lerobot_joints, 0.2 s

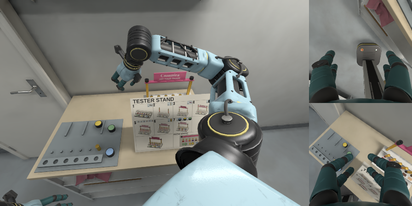R joints 69 79 -49 128 73 -89 141, 477 -318 362, 55 -6 -84, -11 -99 0, 32, tips 19 -24 131, 19 24 131, -19 24 131, -19 -24 131. L joints 49 46 -67 119 -118 96 -24, 383 149 119, 0 0 -100, 0 -100 0, 112, tips 19 66 131, 19 -66 131, -19 -66 131, -19 66 131. Torso joints 814. Base. Head -50 45. Camera 106 -64 667, 45 -55 -70, -77 -64 0
{"right_j1.pos": 69.4, "right_j2.pos": 79.0, "right_j3.pos": -48.6, "right_j4.pos": 127.7, "right_j5.pos": 73.1, "right_j6.pos": -88.6, "right_j7.pos": 140.9, "right_grip.pos": 29, "right_thumb_x.pos": 18.7, "right_thumb_y.pos": -23.9, "right_thumb_z.pos": 131.4, "right_index_x.pos": 18.6, "right_index_y.pos": 24.1, "right_index_z.pos": 131.4, "right_middle_x.pos": -18.6, "right_middle_y.pos": 23.9, "right_middle_z.pos": 131.1, "right_ring_x.pos": -18.6, "right_ring_y.pos": -24.0, "right_ring_z.pos": 131.2, "left_j1.pos": 48.9, "left_j2.pos": 46.5, "left_j3.pos": -66.9, "left_j4.pos": 119.4, "left_j5.pos": -117.9, "left_j6.pos": 95.6, "left_j7.pos": -24.2, "left_grip.pos": 100, "left_thumb_x.pos": 18.6, "left_thumb_y.pos": 66.1, "left_thumb_z.pos": 131.0, "left_index_x.pos": 18.6, "left_index_y.pos": -66.1, "left_index_z.pos": 131.0, "left_middle_x.pos": -18.6, "left_middle_y.pos": -66.1, "left_middle_z.pos": 131.0, "left_ring_x.pos": -18.6, "left_ring_y.pos": 66.1, "left_ring_z.pos": 131.0, "t1.pos": 813.6, "forward.pos": 0.0, "left.pos": 0.0, "turn_left.pos": 0.0, "pan.pos": -50.4, "tilt.pos": 44.6}

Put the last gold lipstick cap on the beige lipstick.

{"right_j1.pos": 66.4, "right_j2.pos": 71.6, "right_j3.pos": -51.1, "right_j4.pos": 129.5, "right_j5.pos": 64.4, "right_j6.pos": -81.7, "right_j7.pos": 139.2, "right_grip.pos": 29, "right_thumb_x.pos": 18.7, "right_thumb_y.pos": -24.0, "right_thumb_z.pos": 131.4, "right_index_x.pos": 18.6, "right_index_y.pos": 23.5, "right_index_z.pos": 130.9, "right_middle_x.pos": -18.6, "right_middle_y.pos": 23.4, "right_middle_z.pos": 131.1, "right_ring_x.pos": -18.6, "right_ring_y.pos": -24.0, "right_ring_z.pos": 131.1, "left_j1.pos": 48.9, "left_j2.pos": 46.5, "left_j3.pos": -66.9, "left_j4.pos": 119.5, "left_j5.pos": -117.8, "left_j6.pos": 95.6, "left_j7.pos": -24.2, "left_grip.pos": 100, "left_thumb_x.pos": 18.6, "left_thumb_y.pos": 66.1, "left_thumb_z.pos": 131.0, "left_index_x.pos": 18.6, "left_index_y.pos": -66.2, "left_index_z.pos": 131.0, "left_middle_x.pos": -18.6, "left_middle_y.pos": -66.1, "left_middle_z.pos": 131.0, "left_ring_x.pos": -18.6, "left_ring_y.pos": 66.2, "left_ring_z.pos": 131.0, "t1.pos": 813.6, "forward.pos": -0.1, "left.pos": 0.1, "turn_left.pos": 0.0, "pan.pos": -50.4, "tilt.pos": 44.6}
